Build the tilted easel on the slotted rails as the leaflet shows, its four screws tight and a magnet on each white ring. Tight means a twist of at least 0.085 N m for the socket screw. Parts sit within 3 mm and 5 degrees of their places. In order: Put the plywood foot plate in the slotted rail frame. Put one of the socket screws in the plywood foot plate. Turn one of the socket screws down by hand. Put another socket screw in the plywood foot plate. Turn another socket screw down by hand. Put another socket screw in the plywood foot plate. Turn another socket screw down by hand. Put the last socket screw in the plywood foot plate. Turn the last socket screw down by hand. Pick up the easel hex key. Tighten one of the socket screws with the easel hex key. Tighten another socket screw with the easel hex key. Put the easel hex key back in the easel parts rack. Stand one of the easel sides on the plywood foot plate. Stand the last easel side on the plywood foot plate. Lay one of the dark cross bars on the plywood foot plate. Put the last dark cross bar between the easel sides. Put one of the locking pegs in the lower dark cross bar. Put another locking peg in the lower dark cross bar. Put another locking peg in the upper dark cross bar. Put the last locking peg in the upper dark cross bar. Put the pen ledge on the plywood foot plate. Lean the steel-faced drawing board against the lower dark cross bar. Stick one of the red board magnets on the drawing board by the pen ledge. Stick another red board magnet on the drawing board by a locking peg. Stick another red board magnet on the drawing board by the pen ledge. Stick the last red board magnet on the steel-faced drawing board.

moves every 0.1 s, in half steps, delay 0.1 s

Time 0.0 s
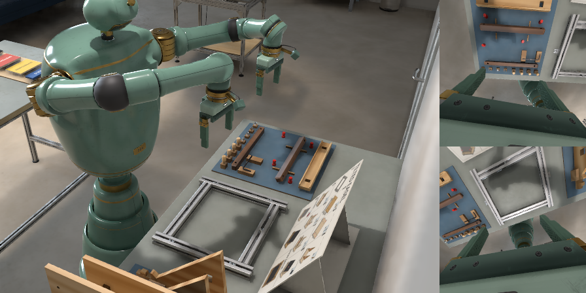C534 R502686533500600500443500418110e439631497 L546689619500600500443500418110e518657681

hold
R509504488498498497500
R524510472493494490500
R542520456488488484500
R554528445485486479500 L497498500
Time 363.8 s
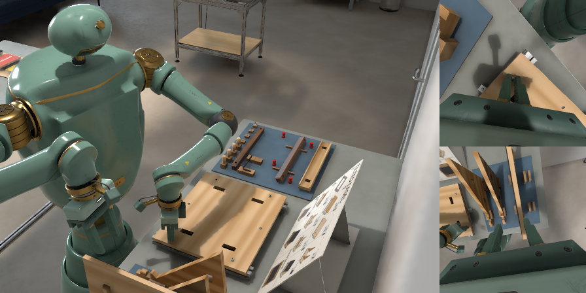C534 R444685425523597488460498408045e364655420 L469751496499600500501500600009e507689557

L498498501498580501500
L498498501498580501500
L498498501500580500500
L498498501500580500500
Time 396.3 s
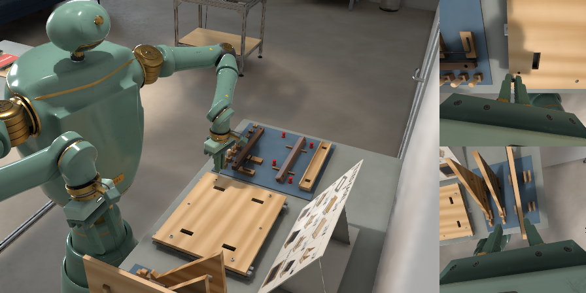C534 R444685425523597488460498408045e364654421 L504743568502600500437501422009e507667637

L496500495
hold
hold
L498502501
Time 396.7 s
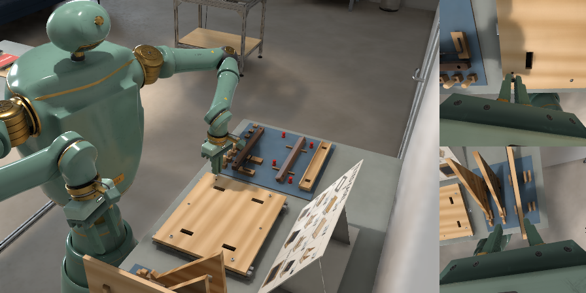C534 R444685425523597488460498408045e364654421 L503743565501600500436500423009e508668635

L497506502
L497506502
L498504501
L498504501
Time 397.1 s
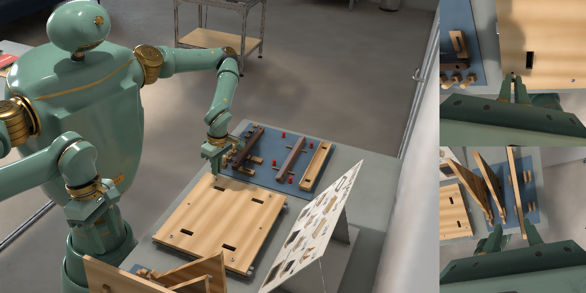C534 R444685425523597488460498408045e364654421 L502744566501600500436500423009e508669635

L498506501
hold
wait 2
L498500501
L497502502
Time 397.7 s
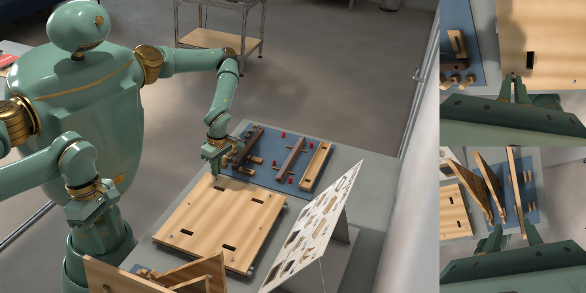C534 R444685425523597488460498408045e364654421 L502745566501600500436500423009e508669635

L497504502
L498504501
L500504500
L500504500
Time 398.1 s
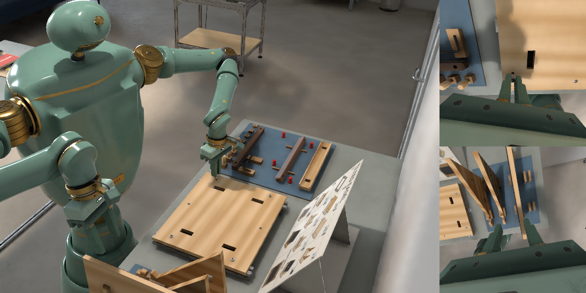C534 R444685425523597488460498408045e364654421 L502746566501600500436500423009e508669635

L499504498
L499504498
L500504500
L500500500
hold
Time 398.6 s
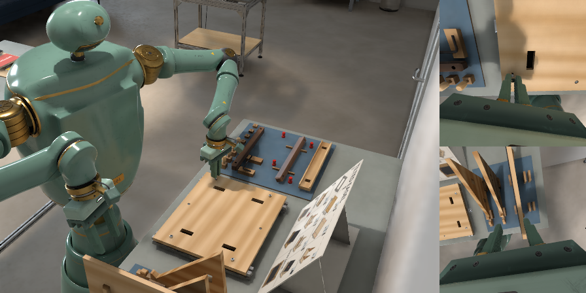C534 R444685425523597488460498408045e364654421 L502747566501600500436500423009e508670635

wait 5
L500502500
L501504502
L501506502
L500500500
